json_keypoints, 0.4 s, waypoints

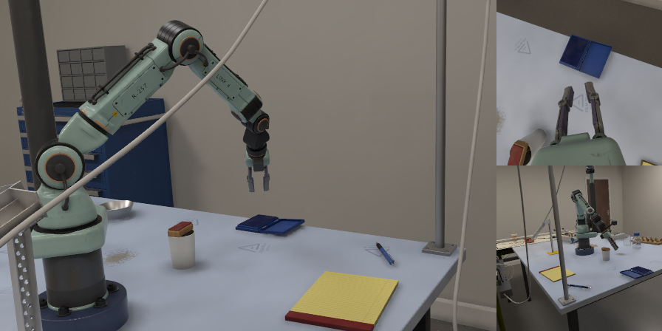R 397 295 894, 11 54 -84, 99 -15 3, 22. Camera 141 -987 1211, 18 96 -20, 98 -19 -6
{"arm": {"points": [384.4, 230.9, 994.8, 376.5, 298.5, 893.8, 417.7, 292.2, 895.0]}}

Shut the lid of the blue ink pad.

{"arm": {"points": [412.1, 283.1, 919.4, 463.3, 354.9, 835.4, 493.3, 326.3, 839.5]}}
